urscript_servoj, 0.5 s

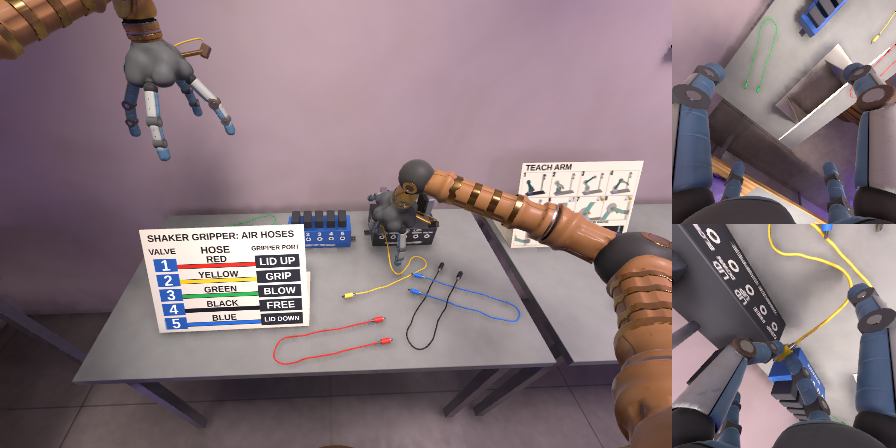R joints 48 75 -91 105 62 -77 -49, 757 -182 132, 32 10 -94, -29 96 1, 7, tips 0 -13 178, 115 0 177, 0 14 179, -121 0 175. L joints 46 107 -78 76 -77 105 -57, 765 336 477, 0 0 -100, 0 -100 0, 195, tips 0 110 179, 110 0 179, 0 -110 179, -110 0 179. Torso joints 330. Base. Camera 120 -3 778, 72 -3 -70, -4 -100 0
servoj([0.8392, 1.3096, -1.5906, 1.8329, 1.0875, -1.3462, -0.8571]) # right
rq_move(246) # right
set_thumb([0.000, -0.013, 0.178]) # right
set_index([0.115, 0.000, 0.177]) # right
set_middle([0.000, 0.014, 0.179]) # right
set_ring([-0.121, 0.000, 0.175]) # right
servoj([0.8013, 1.8611, -1.3588, 1.3196, -1.3354, 1.8384, -0.9892]) # left
rq_move(0) # left
set_thumb([0.000, 0.110, 0.179]) # left
set_index([0.110, 0.000, 0.179]) # left
set_middle([0.000, -0.110, 0.179]) # left
set_ring([-0.110, 0.000, 0.179]) # left
set_torso([0.330])
set_base([0.000, 0.000, 0.0000])

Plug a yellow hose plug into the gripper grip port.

servoj([0.7560, 1.3092, -1.5760, 1.6836, 1.0681, -1.3162, -0.8405]) # right
rq_move(255) # right
set_thumb([0.000, -0.006, 0.174]) # right
set_middle([0.000, 0.003, 0.173]) # right
servoj([0.8018, 1.8630, -1.3573, 1.3197, -1.3339, 1.8400, -0.9888]) # left
set_torso([0.328])
set_base([0.000, 0.000, 0.0004])
